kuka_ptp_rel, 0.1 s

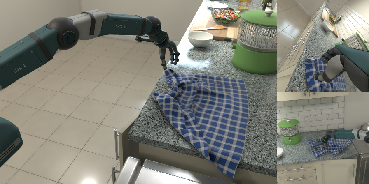R joints 34 61 42 37 -15, 720 -431 994, -4 -16 -99, 93 -37 2, 47, tips 15 16 124, 21 78 126, 4 78 125. Torso joints 631. Camera -310 -640 1523, 79 27 -55, 33 -94 1

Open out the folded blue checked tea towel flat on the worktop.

PTP_REL {A1 -0.19, A2 0.18, A3 -0.19, A4 -0.48, A5 -1.60}
GRIP(47.4)
